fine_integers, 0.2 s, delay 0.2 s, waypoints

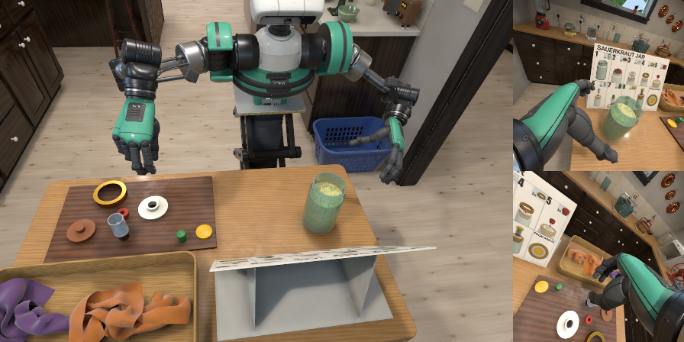R 569 -385 277, 4 -1 -100, 98 -21 4, 27, tips 15 26 124, 24 67 125, 6 67 125, -10 40 66, -21 39 59. L 536 155 199, 17 -75 -64, -98 -19 -5, 96, tips 15 25 115, 21 -118 116, 4 -119 117, -13 -120 113, -28 -116 93. Base. Camera 1069 -250 760, -67 14 -73, 15 99 5
56891,-38549,27652,24190,19544,379,2667,1527,2555,12406,2383,6709,12512,591,6735,12493,-992,4020,6587,-2141,3916,5950,53638,15461,19885,18734,-15883,9287,9600,1525,2525,11540,2095,-11849,11577,389,-11919,11700,-1258,-11966,11310,-2845,-11637,9302,0,0,0

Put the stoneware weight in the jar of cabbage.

56588,-43653,26114,24705,18743,405,2857,1520,2457,12454,2382,6882,12562,594,6904,12543,-995,3939,6628,-2103,3934,5979,54677,14368,17782,17819,-14468,10738,9600,1517,2558,11464,2094,-11917,11601,385,-11942,11714,-1261,-11950,11317,-2849,-11633,9306,4,19,-2
